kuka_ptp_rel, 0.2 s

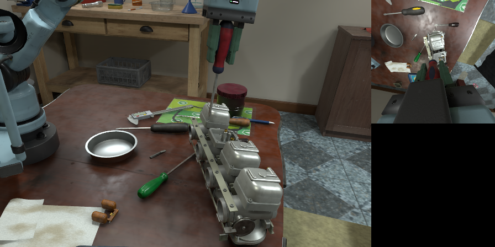R joints 34 44 69 -4 96 -101, 395 -283 269, -12 0 -99, 92 -39 -11, 32. Camera 26 -741 424, 47 74 -48, 85 -52 3

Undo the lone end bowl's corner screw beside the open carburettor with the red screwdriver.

PTP_REL {A1 0.02, A2 0.72, A3 -0.46, A4 -0.10, A5 0.43, A6 24.64}
GRIP(22.0)
